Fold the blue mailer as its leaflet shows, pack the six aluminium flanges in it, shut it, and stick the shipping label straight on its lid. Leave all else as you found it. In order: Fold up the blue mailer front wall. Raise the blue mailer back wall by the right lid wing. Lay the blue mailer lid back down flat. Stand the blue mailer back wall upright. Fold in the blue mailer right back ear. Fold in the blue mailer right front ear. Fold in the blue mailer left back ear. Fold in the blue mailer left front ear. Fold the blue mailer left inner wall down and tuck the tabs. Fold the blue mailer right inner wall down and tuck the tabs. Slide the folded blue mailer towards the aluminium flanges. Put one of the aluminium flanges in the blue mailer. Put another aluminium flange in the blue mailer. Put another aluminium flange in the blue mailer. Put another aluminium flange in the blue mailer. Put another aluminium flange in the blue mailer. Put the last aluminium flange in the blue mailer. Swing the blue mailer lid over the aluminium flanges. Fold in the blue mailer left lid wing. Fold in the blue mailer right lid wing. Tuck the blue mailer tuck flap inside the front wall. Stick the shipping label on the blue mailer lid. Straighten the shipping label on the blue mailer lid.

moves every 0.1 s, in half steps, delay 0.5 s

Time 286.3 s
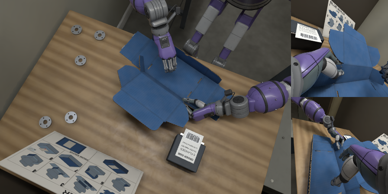C572 R528718362509600500527497404077t515502625i521595626m504593625r488595622e493697450 L544736320435545561566493575000t517461624i522447626m504451624r488457620e659703337

R500554500
R500570500
R500568498
R500558498
R500542500
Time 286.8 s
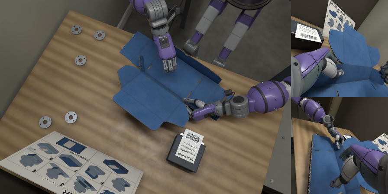C572 R528719362509600500527497404080t515500624i521595625m504594625r488595622e493698451 L544736320435545561566493575000t517461624i522447626m504451624r488457620e659703337

R500532500
R500516500
R500506500
hold
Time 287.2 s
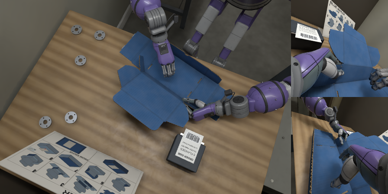C572 R528732362509600500527497404080t515500624i521594626m504594625r488595622e495703454 L544736320435545561566493575000t517461624i522447626m504451624r488457620e659703337

hold
hold
hold
R498500498
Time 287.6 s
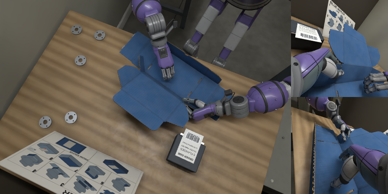C572 R528739362509600500527497404080t515500624i521594626m504594625r488595622e497705455 L544736320435545561566493575000t517461624i522447626m504451624r488457620e659703337

hold
hold
R500500498
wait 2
R500504500
R500508500
R498512500
R498512500
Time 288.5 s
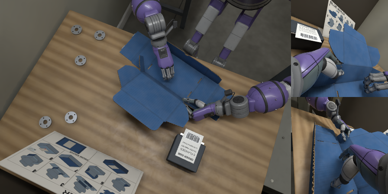C572 R528739362509600500527497404080t515500624i521594626m504594625r488595622e497705455 L544736320435545561566493575000t517461624i522447626m504451624r488457620e659703337

R498512498
R498510498
R500510498e498498502
R500510498
R500510500
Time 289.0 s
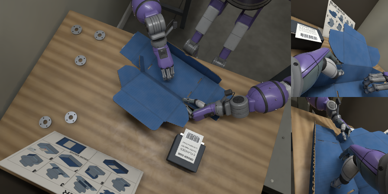C572 R528740362509600500526497404080t515500624i521594626m504594625r488595622e497706455 L544736320435545561566493575000t517461624i522447626m504451624r488457620e659703337

R500500500
hold
hold
hold
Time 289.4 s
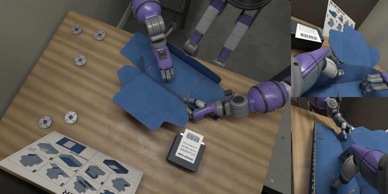C572 R528743362509600500527497404080t515500624i521594626m504594625r488595622e497706456 L544736320435545561566493575000t517461624i522447626m504451624r488457620e659703337

hold
hold
hold
R500504498
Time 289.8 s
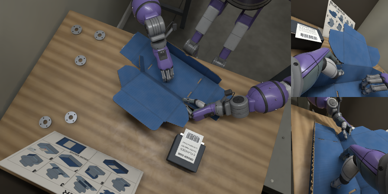C572 R528743362509600500527497404080t515500624i521594626m504594625r488595622e497706456 L544736320435545561566493575000t517461624i522447626m504451624r488457620e659703337

R500510498
R500516500
R500518500
R500520502t500501501 L500514502
R500520502t500502501
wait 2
R500522502m500501501 L500512502t494481492i497521491
